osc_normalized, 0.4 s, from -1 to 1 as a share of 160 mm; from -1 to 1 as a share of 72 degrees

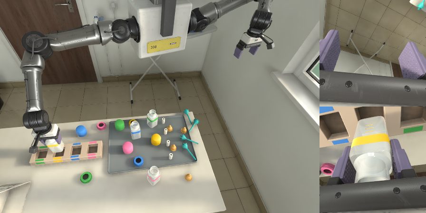R 321 -690 131, 0 0 -100, -26 -96 0, 51. L 355 346 428, 0 0 -100, 0 -100 0, 94. Base. Camera 931 -425 940, -58 30 -76, 40 92 5

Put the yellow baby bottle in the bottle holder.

[-0.008, -0.008, -0.009, 0.000, 0.000, 0.000, 0.12, 0.000, 0.000, 0.000, 0.000, 0.000, 0.000, -1.00, 0.000, 0.000, 0.000]
